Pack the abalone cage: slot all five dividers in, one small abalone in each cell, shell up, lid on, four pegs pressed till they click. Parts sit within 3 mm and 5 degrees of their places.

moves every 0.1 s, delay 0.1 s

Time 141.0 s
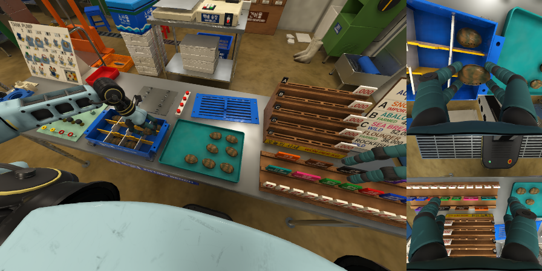C558 R591565268500600500404500526112t519434631i519566631m481566631r481434631e626545209 L440623337520598503597481487036t519525631i519473631m481471631r481530631e380552278

L495513500
hold
hold
hold
hold
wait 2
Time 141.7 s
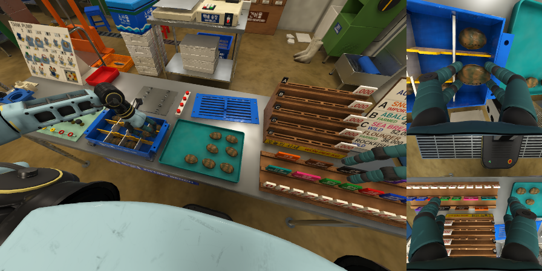C558 R591565268500600500404500526112t519434631i519566631m481566631r481434631e626545209 L439627337520598504597481484036t519525631i519473631m481471631r481530631e380553278

L500500499
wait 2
Lt500502500i500501500m500499500r500499500
Lt500509501i500493501m500493501r500506501
Lt500518500i500485500m500486500r500513500
Lt500519500i500483500m500484500r500515500
hold
Li500490500
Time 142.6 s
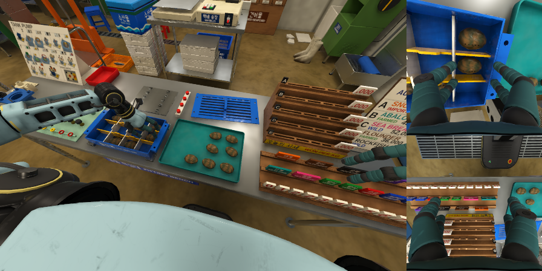C558 R591565268500600500404500526112t519434631i519566631m481566631r481434631e626545209 L439627337520598504597481484070t519544631i519458631m481456631r481543632e380553278

Li500496500
Lm500499500
L501496498
L503488497
L511483492500501501500t500488500i500511500m500511500r500489500
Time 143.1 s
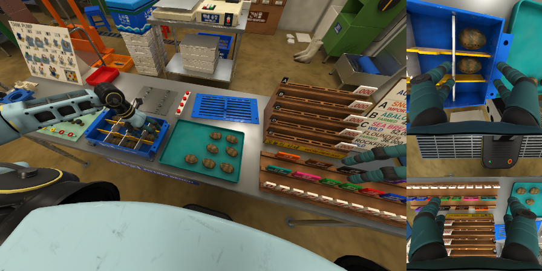C558 R591565268500600500404500526112t519434631i519566631m481566631r481434631e626545209 L440625337520598504597481484076t519546631i519454631m481454631r481546631e380552277

L525483484500502503500
L540489476499502505500t500489500i500511500m500511500r500489500
L553495470499503506500t500498500i500503500m500503500r500498500
L559501466499503507500t500498499i500503499m500503499r500497499e523536536
L563503464499503507500e532543541
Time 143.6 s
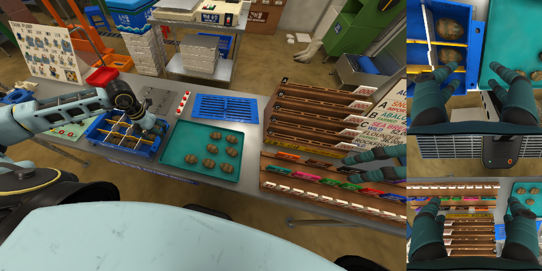C558 R591565268500600500404500526112t519434631i519566631m481566631r481434631e626545209 L455621328513599502597487481053t519534631i519465631m481465631r481535631e384559284

L563503463499503507500t500498500i500503500m500503500r500497500e541544544
L563503463499503507500i500503500m500503500r500497500e551545545
L560504465499503507500t500498500e557541542
L554507468499503507500t500499500i500501500m500501500r500499500
L542512475
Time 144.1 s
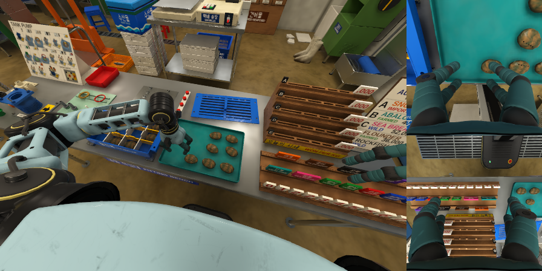C558 R591565268500600500404500526112t519434631i519566631m481566631r481434631e626545209 L478623315504600500597497478048t519532631i519468631m481468631r481532631e399573298

L527516483
L513516491500501501500
hold
hold
hold
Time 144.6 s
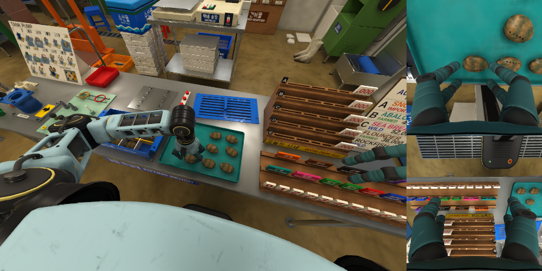C558 R591565268500600500404500526112t519434631i519566631m481566631r481434631e626545209 L487628309500600500597500476047t519532631i519468631m481468631r481532631e411581304

hold
L501506500500502500500
L503513501500505500500
L503520501
L502523501
L500522500
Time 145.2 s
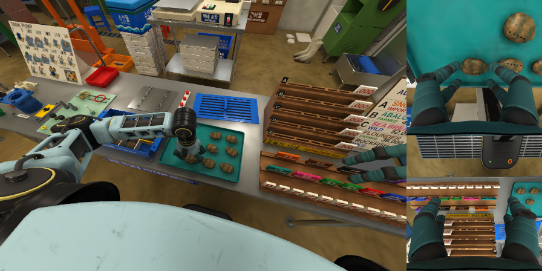C558 R591565268500600500404500526112t519434631i519566631m481566631r481434631e625545209 L488633310499600499596500472047t519532631i519468631m481468631r481532631e412583303

L499519499
L499513499
hold
hold
Lt500501500
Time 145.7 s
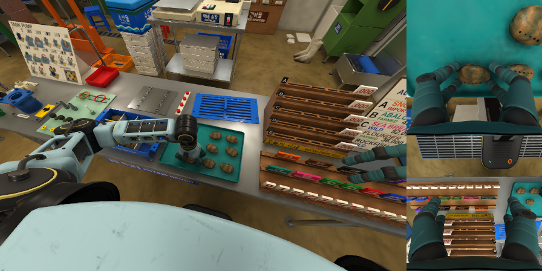C558 R591565268500600500404500526112t519434631i519566631m481566631r481434631e626545209 L488638310500600500596500471047t519531631i519468631m481468631r481532631e412584302

Lr500501500
Lt500495500i500505500m500505500r500495500
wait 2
Lt500495500i500505500m500505500r500495500
Lt500500501i500505500m500505500r500495500
Lt500499500i500501500m500501500r500498500
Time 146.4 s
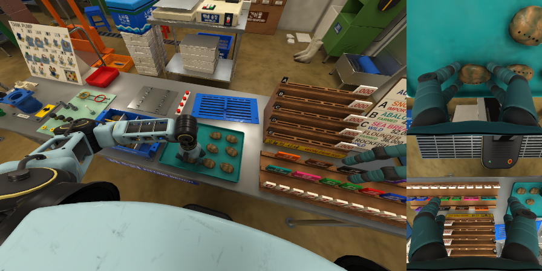C558 R591565268500600500404500526112t519434631i519566631m481566631r481434631e625545209 L488638310500600500596500471041t519528631i519471631m481472631r481528631e412584302

L499497499i500502499m500502499
L499489499t500498499r500498499
L498475500
L497461500i500502500m500501500
L486456502500500499500
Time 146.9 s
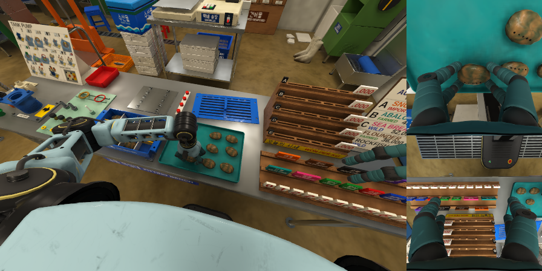C558 R591565268500600500404500526112t519434631i519566631m481566631r481434631e626545209 L488632310500600500596500472040t519527631i519471631m481472631r481528631e412582303

L469459506501499498500
L451470510501498498500t500499500i500503500m500502500r500499500
L438483513501498498500
L431493514501498498500
L429497515501497498500
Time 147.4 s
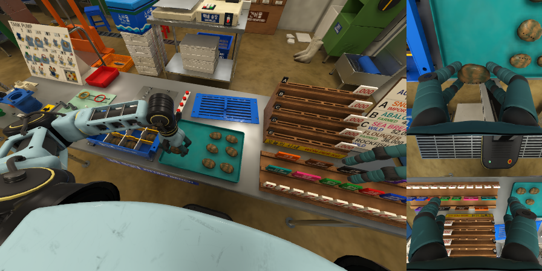C558 R591565268500600500404500526112t519434631i519566631m481566631r481434631e626545209 L470620314504600501596497474040t519528631i519471631m481472631r481528631e393569294

L429499514501497498500
L429499515501497498500
L434502514502497498500
L442508512502497498500
L457514508
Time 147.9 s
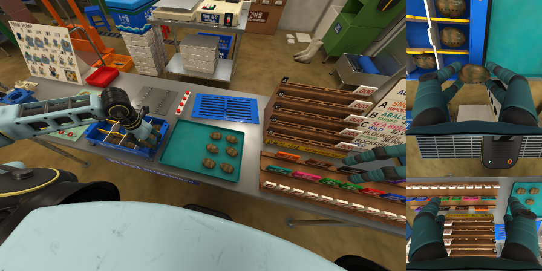C558 R591565268500600500404500526112t519434631i519566631m481566631r481434631e626545209 L442621321507600503597494478040t519528631i519471631m481472631r481528631e379548274

L473518505
L486516502
L495511500
Lr500498500
L500502498500500500500
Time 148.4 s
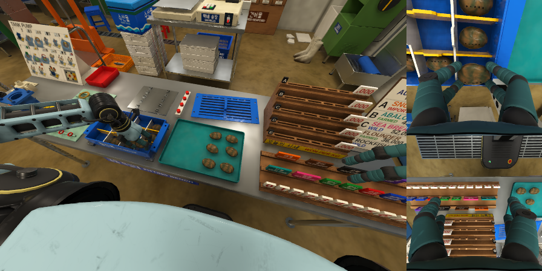C558 R591565268500600500404500526112t519434631i519566631m481566631r481434631e626545209 L435626323508600504597493479039t519527631i519471631m481473631r481528631e378545271

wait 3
Li500501500r500499500
Lt500501500i500501500m500501500r500500499
Lt500502500i500498500m500498500r500502500
Lt500505500i500495500m500495500r500504500
Lt500510500i500489500m500488500r500511500
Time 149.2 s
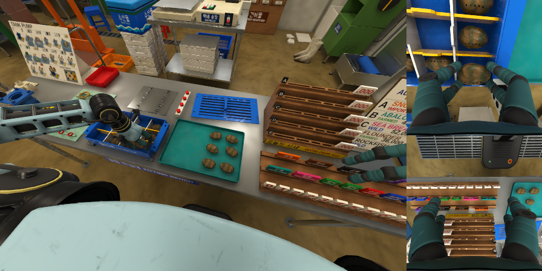C558 R591565268500600500404500526112t519434631i519566631m481566631r481434631e626545209 L435627323508600503597493479043t519529631i519470631m481472631r481530631e378545271

Lt500517500i500483500m500482500r500516500
Li500487500r500514500
Lm500491500r500516500
Lr500508500
Lr500502500
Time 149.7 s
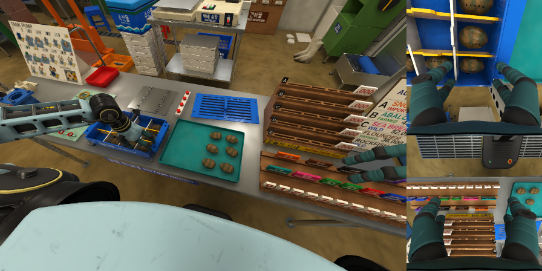C558 R591565268500600500404500526112t519434631i519566631m481566631r481434631e626545209 L435627323508600503597493478075t519546631i519454631m481455631r481547631e378545271

L500495499
L502487500
L513482502500499500500t500487500i500511500m500511500r500489500
L530483506500498500500r500488500
L548488510499497501500t500489500i500511500m500511500r500489500
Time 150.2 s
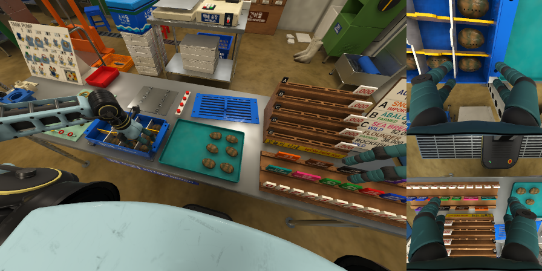C558 R591565268500600500404500526112t519434631i519566631m481566631r481434631e626545209 L439622323508600503598493479059t519537631i519461632m481461631r481540631e379547273

L561495513499496501500i500505500m500505500r500496500
L569499515499495502500t500499500i500501500m500501500e539560561
L573501515499495502500t500498500i500503500m500503500r500497500
L574501515500495502500t500499500
L574502515500496502500t500498500
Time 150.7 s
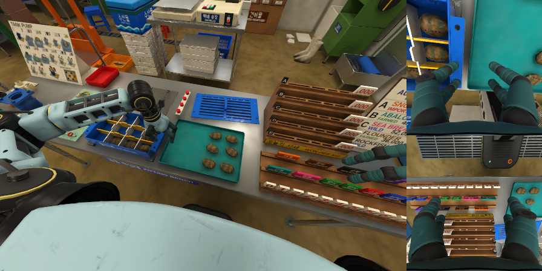C558 R591565268500600500404500526112t519434631i519566631m481566631r481434631e626545209 L463621329505600501599495485050t519532631i519466632m481466631r481534631e389565291

L574502515500496502500t500501500
L574503514500496502500
L574502514500495501500t500501500
L574502514500495501500
L570504514500495501500
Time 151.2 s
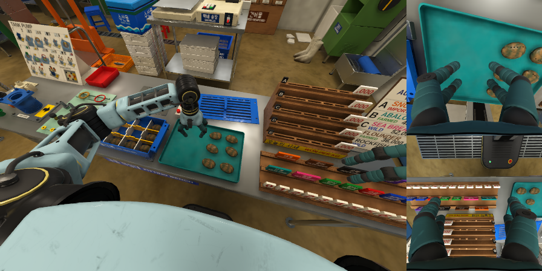C558 R591565268500600500404500526112t519434631i519566631m481566631r481434631e625545209 L497622336501600500600499493048t519532631i519468632m481468631r481533631e424579311

L563507513500496501500
L549511510
L531516506501498500500
L515516503
L505512501
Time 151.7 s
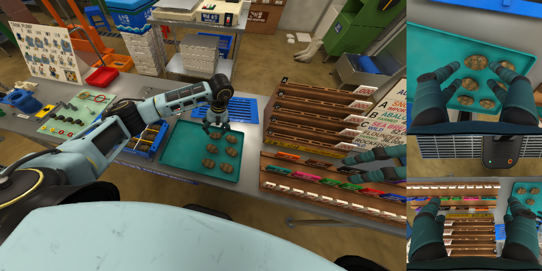C558 R590565268500600500404500526112t519434631i519566631m481566631r481434631e625545209 L516627339499600499600501497048t519532631i519468632m481468631r481533631e444579314

hold
hold
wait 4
L498500499
hold
hold
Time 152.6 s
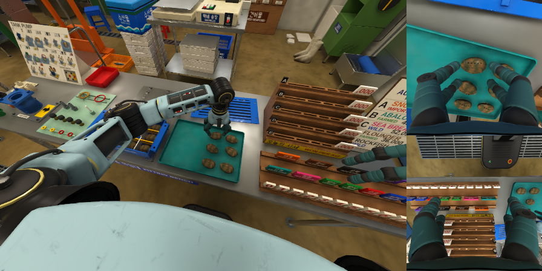C558 R590565268500600500404500526112t519434631i519566631m481566631r481434631e625545209 L516628340500600500600500497048t519532631i519468632m481468631r481533631e444580314

hold
L498506499500502500500
L497513499500503500500
L497519499
L497522499
L498522498
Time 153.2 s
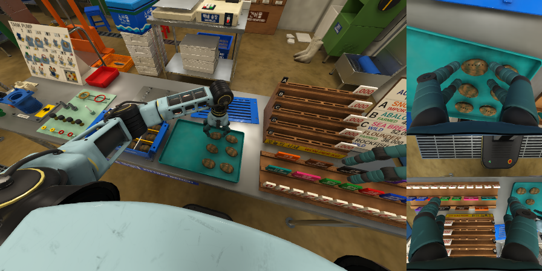C558 R590565268500600500404500526112t519434631i519566631m481566631r481434631e625545209 L516632340500600500600500495048t519532631i519468632m481468631r481533631e443581314

L499519498
L499513499
Lt500495500i500506500m500506500r500495500
hold
L499501499t500495500r500495500
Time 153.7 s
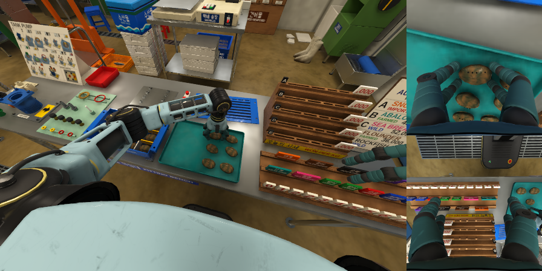C558 R590565268500600500404500526112t519434631i519566631m481566631r481434631e625545209 L516638340500600500600500494045t519530631i519469632m481470632r481531631e444583313

Lt500495500i500506500m500505500r500494500
Lm500501499
Lt500499500i500504499m500504499r500497499
hold
hold
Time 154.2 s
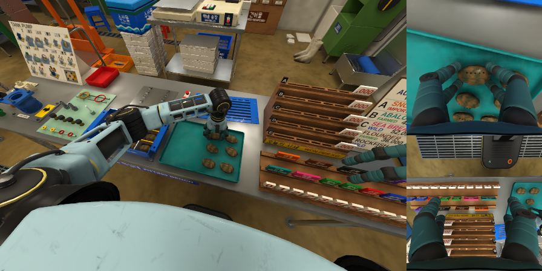C558 R591565268500600500404500526112t519434631i519566631m481566631r481434631e625545209 L516638340500600500600500494039t519526631i519471632m481471631r481529631e444583313

L499500499
L499492499
L499481499
L497465499
L491454500
L473456501500502500500
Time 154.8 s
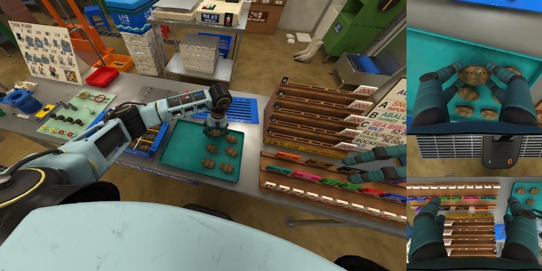C558 R590565268500600500404500526112t519434631i519566631m481566631r481434631e625545209 L515631340500600500600500494038t519527631i519473631m481472631r481529631e443581313

L453465503500503500500
L437479505499504500500e449494494
L428490506499504500500
L424497506499504501500
L423499505500504501500
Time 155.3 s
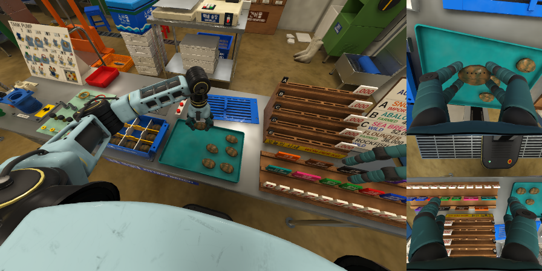C558 R591565268500600500404500526112t519434631i519566631m481566631r481434631e626545209 L492620342501600500599499490038t519527631i519473631m481472631r481529631e421576311

L423500505500504501500
L423500505499504501500
L423500506499504501500
L423500506499504501500
L424500506500504501500
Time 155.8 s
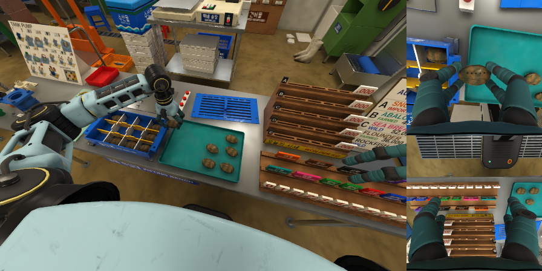C558 R591565268500600500404500526112t519434631i519566631m481566631r481434631e626545209 L461620345501600500599499484038t519527631i519473631m481472631r481529631e398569299

L424500505500504500500
L424500506500504500500
L424500505500504501500
L424499506500504501500
L425499506500504501500
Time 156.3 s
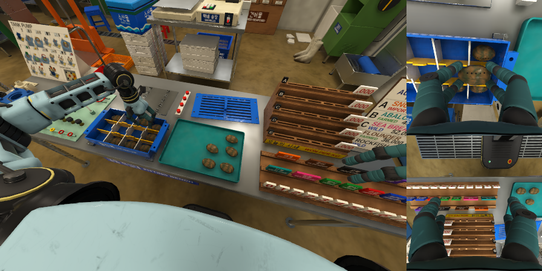C558 R591565268500600500404500526112t519434631i519566631m481566631r481434631e626545209 L433620348501600500598499479038t519527631i519473631m481472631r481529631e387561288

L424500506500504501500
L425500505501504500500
L425500505501504500500
L426500505501504501500
L433504504500504501500
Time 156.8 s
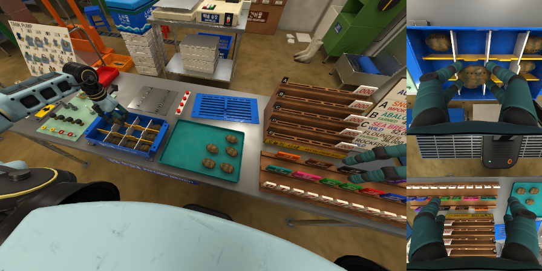C558 R591565268500600500404500526112t519434631i519566631m481566631r481434631e626545209 L399620352501600500596499472038t519527631i519473631m481472631r481529631e380551278

L444510503500503501500
L462516502
L479519501
L491515499
hold
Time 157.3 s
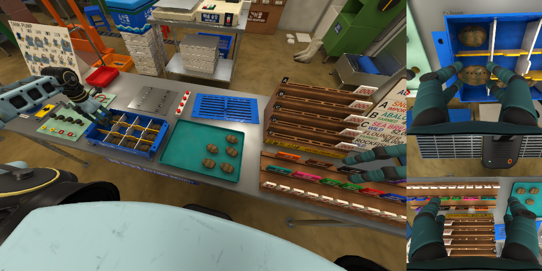C558 R591565268500600500404500526112t519434631i519566631m481566631r481434631e626545209 L383626353501600499595499470038t519527631i519473631m481472631r481529631e381553278

hold
hold
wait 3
L502499499
hold
hold
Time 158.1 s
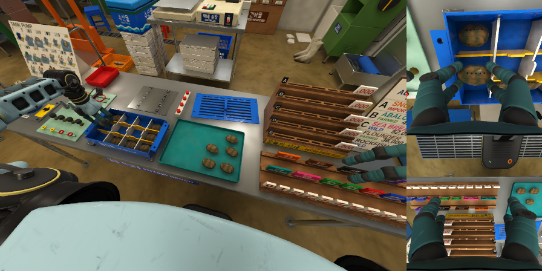C558 R591565268500600500404500526112t519434631i519566631m481566631r481434631e626545209 L383627353500600500595500470038t519527631i519473631m481472631r481529631e381553278

hold
L501500498500501500500
hold
hold
Lt500501500i500500499m500501500r500499500
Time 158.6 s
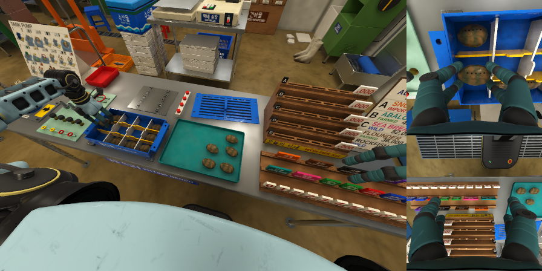C558 R591565268500600500404500526112t519434631i519566631m481566631r481434631e626545209 L384627353500600500595500469038t519527631i519473631m481472631r481529631e381553278

Lt500508500i500493500m500494500r500506500
Lt500516500i500484500m500485500r500514500
Lt500517500i500483500m500483500r500516500
Li500487500m500486500
Li500488500m500485500
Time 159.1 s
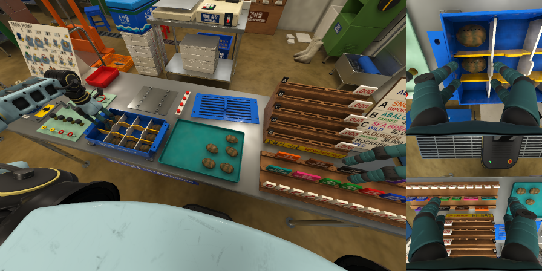C558 R591565268500600500404500526112t519434631i519566631m481566631r481434631e625545209 L384626353500600500595499469065t519544631i519462631m481464631r481544631e380553278

Li500488500m500484499
Li500487500m500483499
Li500486499m500482498
Li500492499m500491499
L500496499m500502500
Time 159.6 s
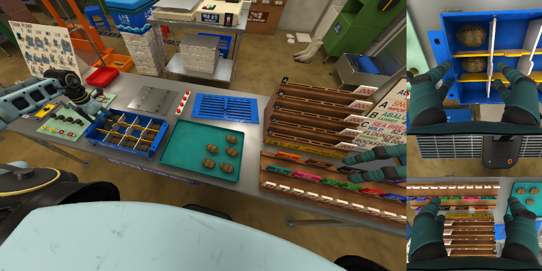C558 R591565268500600500404500526112t519434631i519566631m481566631r481434631e626545209 L384627353500600500595500469079t519546631i519450631m481448630r481546631e381553278

L503487498m500506501
L514482495t500489500i500512501m500513501r500489500
L530483491500502500500i500513501m500513501
L547488487500503500500t500489500i500512500m500512500r500489500
L560494485500505500500i500511500m500510500r500495500
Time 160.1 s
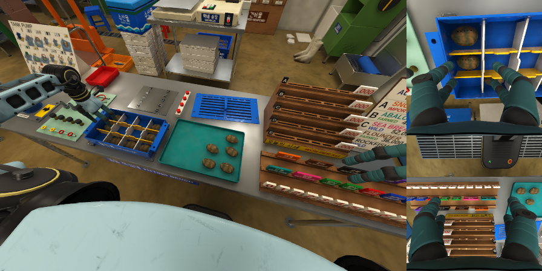C558 R591565268500600500404500526112t519434631i519566631m481566631r481434631e626545209 L392621351500600500595500467058t519535631i519460632m481462632r481536631e380550276

L568498483500505500500t500497500i500504500m500504500r500496500
L572501482500505499500i500505500m500504500
L573501481500505499500t500497499i500502499m500503499r500497499
L573502481500505499500t500499500i500503500m500502500r500499500
L573502481500505499500m500501500r500499500
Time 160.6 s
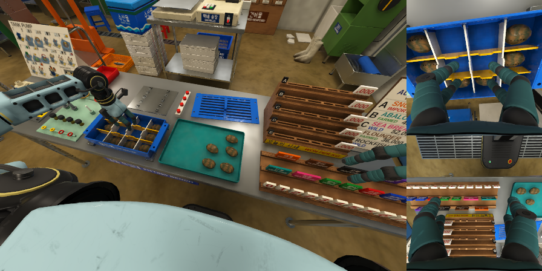C558 R591565268500600500404500526112t519434631i519566631m481566631r481434631e626545209 L420621344499600500592501461048t519531631i519467631m481468631r481532631e381553279

L573502481500506499500t500501500i500501500e516525528
L573501481500506499500
L573501482500506499500
L573501482500505499500
L572501482500505499500
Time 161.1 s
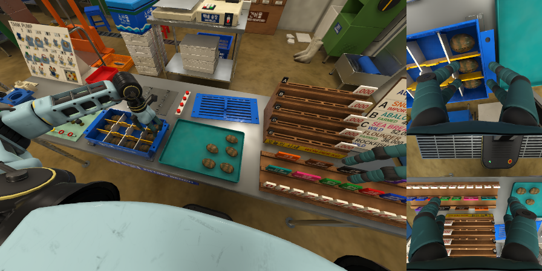C558 R591565268500600500404500526112t519434631i519566631m481566631r481434631e626545209 L450622337500600500589500454047t519532631i519468631m481468631r481532631e389564290

L572502481500505500500
L572502481500505500500
L573501482500505499500
L573501482500506499500
L572501481500506499500
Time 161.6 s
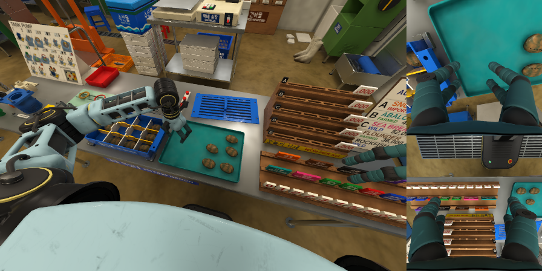C558 R591565268500600500404500526112t519434631i519566631m481566631r481434631e626545209 L477622330500600500585500448048t519532631i519468631m481468631r481532631e403574302

L572501481500505499500
L568503482500505499500
L562506484500505500500
L548510487
L531515491501502499500
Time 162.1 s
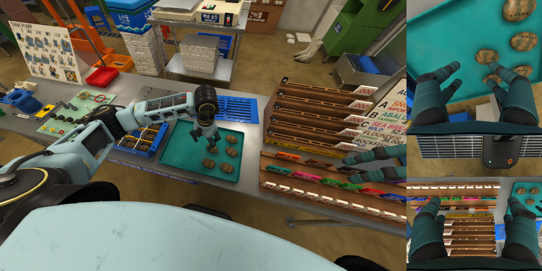C558 R590565268500600500404500526112t519434631i519566631m481566631r481434631e625545209 L507624323499600499581500441048t519532631i519468631m481468631r481532631e432581312

L515515495
L505511497
hold
hold
hold
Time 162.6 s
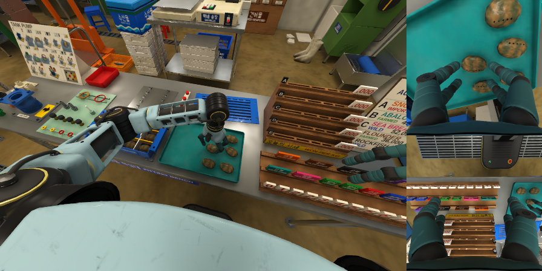C558 R591565268500600500404500526112t519434631i519566631m481566631r481434631e625545209 L511628322500600500581500441048t519532631i519468631m481468631r481532631e436583312

hold
hold
hold
L498500500
L497500500
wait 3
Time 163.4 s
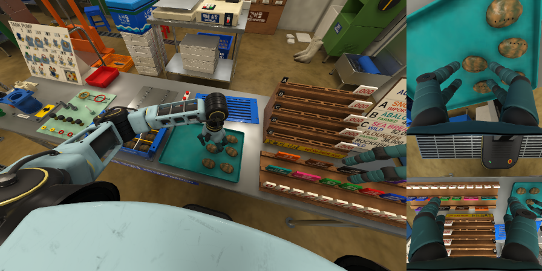C558 R591565268500600500404500526112t519434631i519566631m481566631r481434631e625545209 L511628322500600500581500441048t519532631i519468631m481468631r481532631e435583312

hold
L500507500500501500500
L501513500
L501520500
L500523499
L499522499
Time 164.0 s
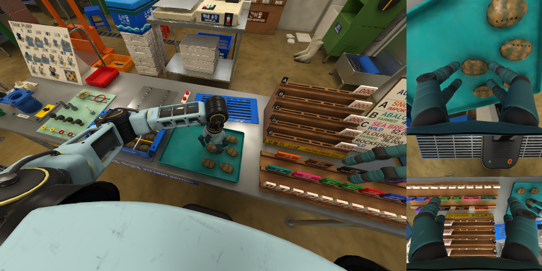C558 R591565268500600500404500526112t519434631i519566631m481566631r481434631e625545209 L511633322500600500580500440048t519532631i519468631m481468631r481532631e435584311

L499519499
hold
L499507499
L499502499
Lt500495500i500505500m500505500r500495500
hold
